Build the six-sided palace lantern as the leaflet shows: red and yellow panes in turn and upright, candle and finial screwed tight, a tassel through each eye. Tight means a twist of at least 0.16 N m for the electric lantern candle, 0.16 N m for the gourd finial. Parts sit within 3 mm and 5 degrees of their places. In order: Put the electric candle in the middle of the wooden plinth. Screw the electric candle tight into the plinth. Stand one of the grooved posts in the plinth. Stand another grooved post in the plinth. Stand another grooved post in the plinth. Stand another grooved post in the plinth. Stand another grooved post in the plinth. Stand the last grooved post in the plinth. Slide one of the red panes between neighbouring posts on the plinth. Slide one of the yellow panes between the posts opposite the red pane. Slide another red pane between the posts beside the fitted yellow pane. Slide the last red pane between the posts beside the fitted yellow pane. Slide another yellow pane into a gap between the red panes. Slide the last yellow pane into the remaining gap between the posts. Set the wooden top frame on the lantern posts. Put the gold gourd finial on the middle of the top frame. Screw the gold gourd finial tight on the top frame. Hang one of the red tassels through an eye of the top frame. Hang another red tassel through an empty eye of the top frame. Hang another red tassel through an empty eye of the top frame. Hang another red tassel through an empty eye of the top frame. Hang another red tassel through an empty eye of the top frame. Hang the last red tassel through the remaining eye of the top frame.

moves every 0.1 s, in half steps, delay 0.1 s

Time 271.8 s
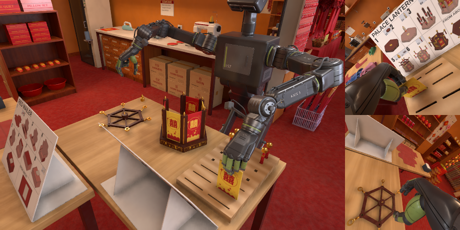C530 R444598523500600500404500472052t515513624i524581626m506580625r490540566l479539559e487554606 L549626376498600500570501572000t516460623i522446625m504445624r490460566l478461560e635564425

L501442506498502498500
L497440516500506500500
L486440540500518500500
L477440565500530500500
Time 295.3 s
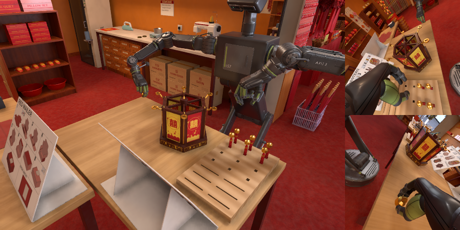C530 R458649569500600501559500419018t515529624i523562626m505561625r490540562l479540556e496575628 L576598439500600500597500477024t515473624i524433625m506434626r490460566l478461560e672565433

R559436410500480500500i497479491r500500497l500500498
R559438410500480500500
R559436406498480500500r500501497l500501498
R559436408498480498500
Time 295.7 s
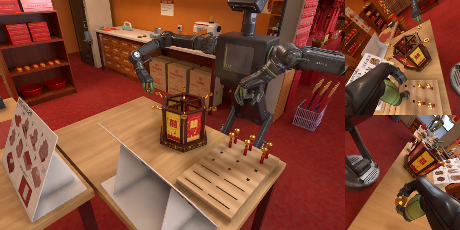C530 R468637553500600501569501427017t515529624i525562626m506561625r490540559l479540554e494573624 L576598439500600500597500477024t515473624i524433625m506434626r490460566l478461560e672565433

R559438410500480498500
R559438410500480500500r499501499l500501499
R559436410500480500500
R558438412500480500500e476464426
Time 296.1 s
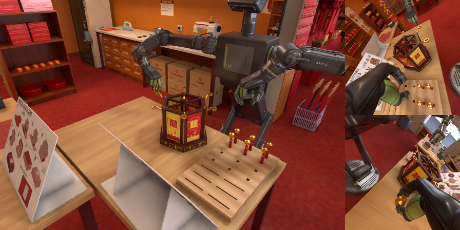C530 R481623530500600501580501440017t515529624i525562626m506561625r490541557l478541552e486567608 L576598438500600500597500477024t515473624i524433625m506434626r490460566l478461560e672565433

R559436410498480500500r500502499e478462414
R559438410498482500500e485460411
R559440410500482500500
R559440408500480500500
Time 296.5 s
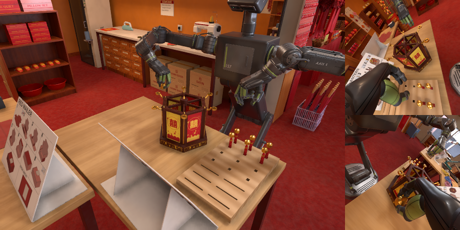C530 R493610510500600501588501452017t515529624i525562626m506561625r490543556l478541551e482559589 L577598438500600500597500477024t515473624i524433625m506434626r490460566l478461560e672565433

R561450406498478500500
R561462406498478500500e512474388
R562476404500480500500e521478384
R559486406500480500500e527490383
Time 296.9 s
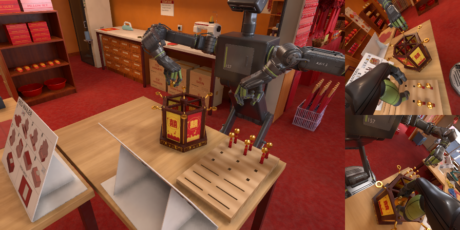C530 R506600490500600501594500466017t515529624i525562626m506561625r490543556l478541551e484553565 L577598438500600500597500477024t515473624i524433625m506434626r490460566l478461560e672565433

R552498423498482500500e527498403
R538504444498488500500
R520516471498494502500
R506522489
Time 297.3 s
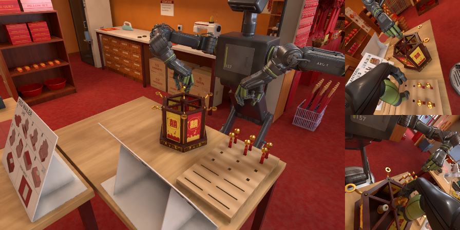C530 R515600475500600501597500477017t515529624i525562626m506561625r490543556l478541551e488553551 L577598438500600500597500477024t515473624i524433625m506434626r490460566l478461560e672565433

R500516500498498500500
hold
hold
hold
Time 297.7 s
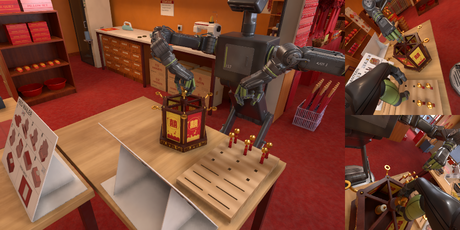C530 R516604473500600500598500479017t515529624i525562626m506561625r490543556l478541551e488555549 L577598438500600500597500477024t515473624i524433625m506434626r490460566l478461560e672565433

hold
hold
R498498508
hold
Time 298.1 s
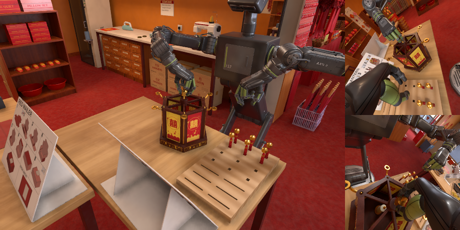C530 R516604473500600500598500478017t515529624i525562626m506561625r490543556l478541551e488555549 L577598438500600500597500477024t515473624i524433625m506434626r490460566l478461560e673565433

hold
Rt505535484i495478491
hold
hold
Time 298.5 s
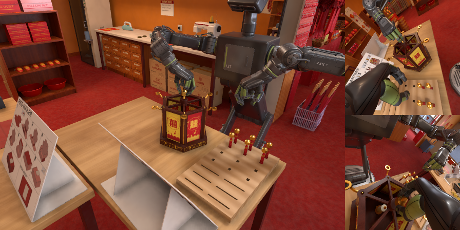C530 R516604473500600500598500478017t515529624i524562626m505561625r490543556l478541551e488555549 L577598438500600500597500477024t515473624i524433625m506434626r490460566l478461560e673565433

R500500502503500505500
R502500502504498509500
R502504502502498509500
R502508502
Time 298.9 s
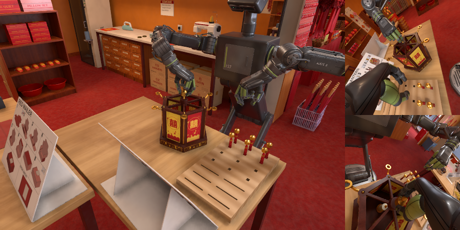C530 R516604473495600502598505479017t515529624i523562626m505561625r490543556l478541551e489554548 L577598438500600500597500477024t515473624i524433625m506434626r490460566l478461560e672565433

R500510502
R499510504
R499508504
R499508504
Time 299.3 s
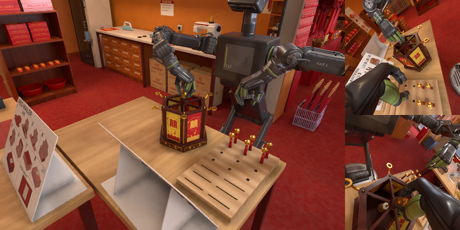C530 R516607473495600502598506479017t515529624i523563626m505561625r490543556l478541551e489555548 L577598438500600500597500477024t515473624i524433625m506434626r490460566l478461560e672565433

R502504502
R500498502
hold
hold
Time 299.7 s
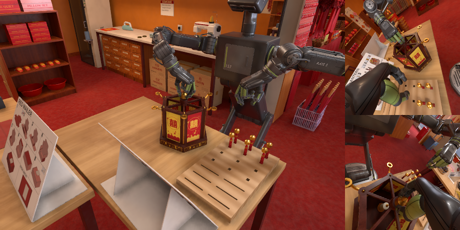C530 R516607473495600502598506479017t515529624i523563626m505561625r490543556l478541551e489556548 L577598438500600500597500477024t515473624i524433625m506434626r490460566l478461560e672565433

R501498504t503535484
hold
hold
R500498502500504500500
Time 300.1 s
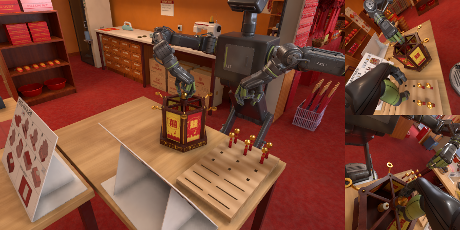C530 R516607473495600502598506479017t515529624i523562626m505561625r490543556l478541551e489556548 L577598438500600500597500477024t515473624i524433625m506434626r490460566l478461560e672565433

R500498502500522500500
R500500502500544500500
R499500504498566500500e486478550
R499500504498582502500
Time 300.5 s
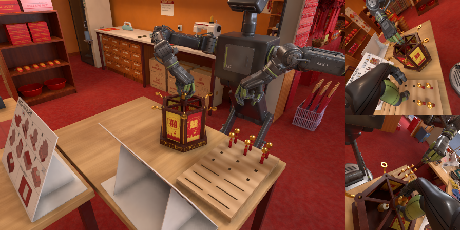C530 R516607473495600504591506458017t514529624i523562626m505561625r490543556l478541551e487555551 L577598438500600500597500477024t515473624i524433625m506434626r490460566l478461560e672565433

R500500502498592502500
R500500502498592500500e514434542
R500500502498588498500
R500500500500584500500e548406505
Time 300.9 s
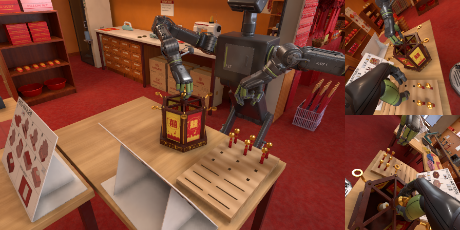C530 R516607473497600505546506411017t514529624i523562626m505561625r490543556l478541551e488544563 L577598438500600500597500477024t515473624i524433625m506434626r490460566l478461560e673565433

R500502500500582500500e572390486
R500500502500580500500
R499500504500578500500t506536484i497480491m500485493e615394456
R497500504502578500500e614418447
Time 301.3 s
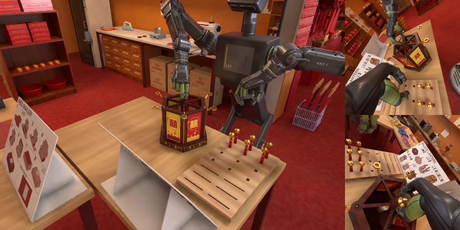C530 R516608473501600505482505402018t513528624i523561625m505561624r490543556l478541551e508517559 L577598438500600500597500477024t515473624i524433625m506434626r490460566l478461560e672565433

R497500504502582500500e581456453
R499500504502586500500e536492460
R499500504500590500500e506516460
R497500505500594500500e491530455
